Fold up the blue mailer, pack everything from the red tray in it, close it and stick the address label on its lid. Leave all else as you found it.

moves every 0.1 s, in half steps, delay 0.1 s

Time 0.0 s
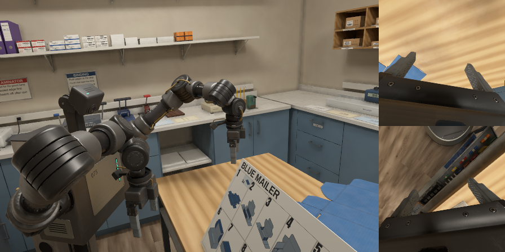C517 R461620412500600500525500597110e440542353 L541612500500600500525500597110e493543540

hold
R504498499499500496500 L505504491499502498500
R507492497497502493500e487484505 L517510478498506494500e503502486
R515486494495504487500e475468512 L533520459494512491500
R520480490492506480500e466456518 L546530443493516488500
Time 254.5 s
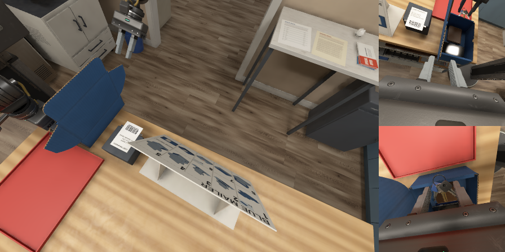C565 R383642312500600500410500544050e335552281 L440611373463570439411491544033e410555458

R525554554e539534542
R517576533
R508584516
R502574505
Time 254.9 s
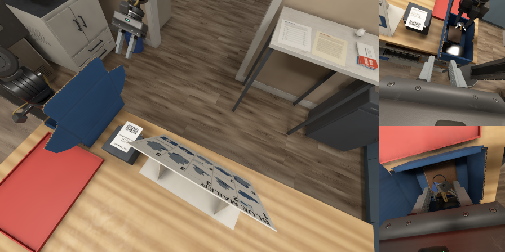C565 R388651323500600500410500544050e343558289 L440611373463570439411491544033e410555458

R500554500
R500530500
hold
hold
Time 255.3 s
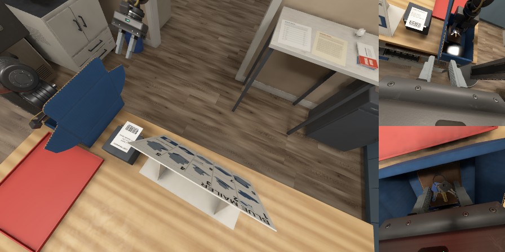C565 R389662324500600500410500544050e345567290 L440611373463571439411491544033e410555458

hold
hold
R498498499500500500514
hold
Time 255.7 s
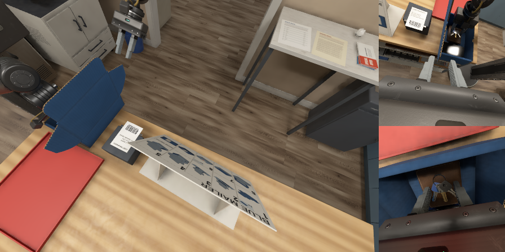C565 R389663324500600500410500544050e345567290 L440611373463570439411491544033e410555458

R500500500
hold
hold
hold
R498480499
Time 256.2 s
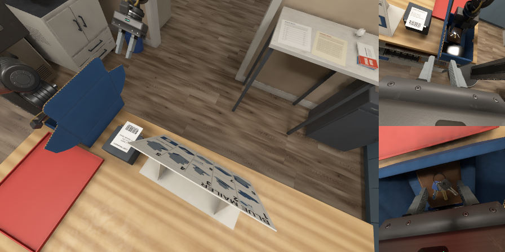C565 R389663324500600500410500544064e345567290 L440611373463570439411491544033e410555458

R498456499500500500494
R496426498e484444498
R493408497500500500491
R490410492499494497500
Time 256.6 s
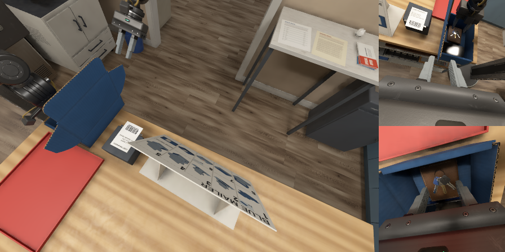C565 R389653324500600500410500544055e344562289 L440611373463570439411491544033e410555458

R489426485498486495500
R489452478496474490500
R491472475495466487497
R492486473495462485507
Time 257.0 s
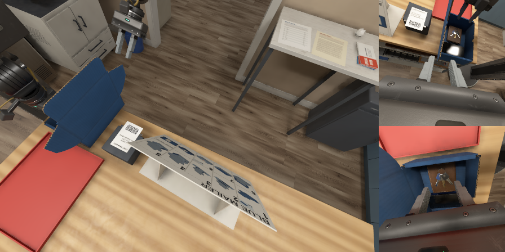C565 R387640321505600498406506533052e338551287 L440611373463570439411491544033e410555458

R490488472495462485500
R490488472495462485500
R489486474494462484497e464480468
R487486473493460486500
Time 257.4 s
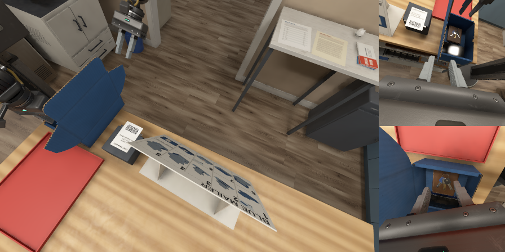C565 R385638316516599498402516507052e332548280 L440611373463570439411491544033e410555458

R487486473495462487495
R490486472495462485500
R490488472495462485500
R489488474495460485500
